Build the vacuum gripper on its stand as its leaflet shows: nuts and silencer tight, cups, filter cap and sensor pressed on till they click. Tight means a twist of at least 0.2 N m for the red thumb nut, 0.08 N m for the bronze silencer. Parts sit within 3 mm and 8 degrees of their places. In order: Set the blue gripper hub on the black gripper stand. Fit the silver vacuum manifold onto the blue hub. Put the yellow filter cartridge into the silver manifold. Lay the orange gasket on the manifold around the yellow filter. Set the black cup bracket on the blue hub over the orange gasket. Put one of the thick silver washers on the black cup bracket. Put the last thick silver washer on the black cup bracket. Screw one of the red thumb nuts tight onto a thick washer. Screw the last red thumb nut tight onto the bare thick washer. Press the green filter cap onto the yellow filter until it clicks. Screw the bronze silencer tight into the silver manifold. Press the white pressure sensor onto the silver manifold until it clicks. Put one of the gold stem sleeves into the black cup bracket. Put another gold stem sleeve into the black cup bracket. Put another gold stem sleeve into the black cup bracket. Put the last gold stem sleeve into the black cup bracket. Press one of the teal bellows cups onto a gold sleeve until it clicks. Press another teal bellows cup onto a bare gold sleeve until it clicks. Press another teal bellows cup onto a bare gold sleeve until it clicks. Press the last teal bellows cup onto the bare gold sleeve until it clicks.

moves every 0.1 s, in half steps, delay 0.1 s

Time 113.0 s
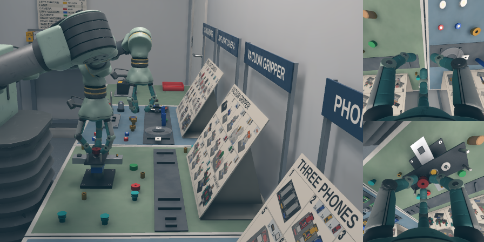C518 R442607517500600500572500569028t500478646i520511647m481511646e450524451 L464599598500600500451500587035t500525647i523487646m478487646e411559640

R498502498500386500500
hold
R498498498500474500500
R498498498
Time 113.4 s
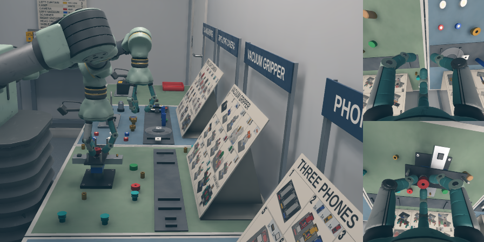C518 R442608517500600500530500595028t500478646i520511647m481511646e450523452 L464599598500600500451500587035t500525647i523487646m478487646e411559640

hold
hold
Rt500505500i496498500m504498500
hold
Rt500499500i496498500m504498500
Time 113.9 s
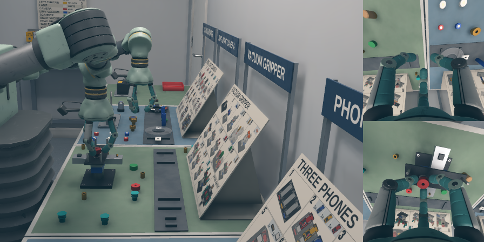C518 R442608517500600500530500595024t500480647i518510647m483510647e450523452 L464599598500600500451500587035t500525647i523487646m478487646e411559640

R498498498500508500500t500499500i499500500m504497500
R498498498500544500500t500505498i496497498m503498498
R498498498500588500500t500510496i491494495m508495495
R498498498500626500500t500510497i489494495m509495495
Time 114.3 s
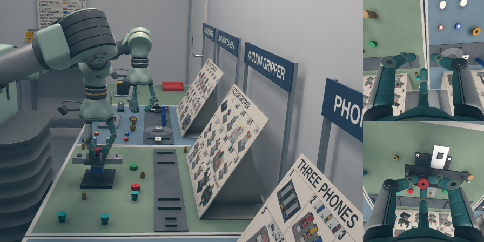C518 R442608517499600500546500589022t500480647i517509647m485510646e450523451 L464599598500600500451500587035t500525647i523487646m478487646e411559640

R498498498500644500500t500509497m508494496
R498496498500650500500i489495495m508493496e504508498
R498496498500652500500t500510496i488495494m509492495
R498498498500652500500t500511495i486494493m511492494
